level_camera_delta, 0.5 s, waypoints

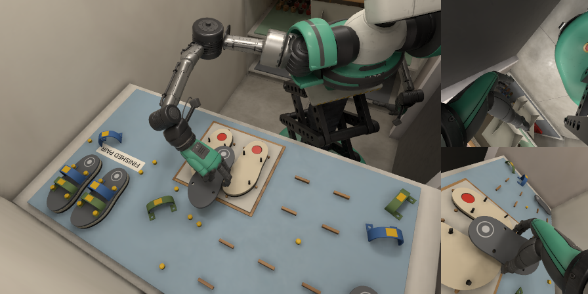R -94 669 379, -5 100 -7, 87 1 -49, 82, tips 15 -5 125, 24 91 125, 6 93 125, -10 42 57, -22 42 51. L 663 993 872, -37 61 70, -82 -57 7, 96, tips 15 12 123, 21 -106 124, 4 -106 125, -13 -107 122, -28 -104 102. Base. Camera 1596, -8 81 58, 99 10 0

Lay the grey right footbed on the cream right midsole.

R494501593500500500485t501521502i499488500m499491499r500500500l501500500 L500500500
